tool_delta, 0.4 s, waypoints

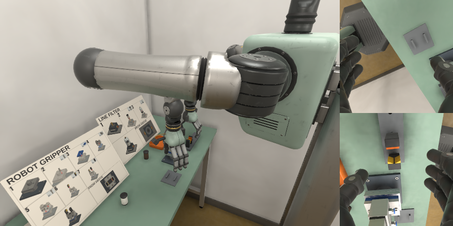R 122 596 980, 3 100 -1, 90 -3 -44, 82, tips 0 -50 145, 23 49 147, 0 49 147, -23 49 146. L 13 510 628, 0 100 0, -49 0 87, 99, tips 0 59 145, 23 -58 147, 0 -58 147, -23 -58 147. Base. Camera 714, 0 43 90, 100 0 0

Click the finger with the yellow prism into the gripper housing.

R500500507500500500532t500483500i500517500m500517500r500517500 L500500500500500500501t500500500i500500500m500500500r500500500 B500500500
